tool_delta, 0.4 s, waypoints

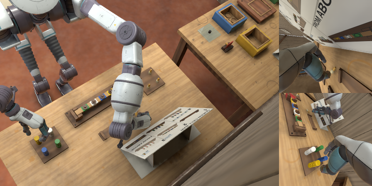R -307 1317 437, -1 95 -31, 97 -7 -23, 47, tips 21 24 153, 29 91 155, 6 92 154. L 184 1384 590, -7 70 71, -100 0 -10, 22, tips 22 -29 153, 23 -87 155, 8 -55 93. Base. Camera 1449, 12 88 46, 99 -14 0

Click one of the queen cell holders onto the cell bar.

R501500499500500500501t500500500i500501500 L504500503499500500501t500500500i500500500m500500500 B500500500
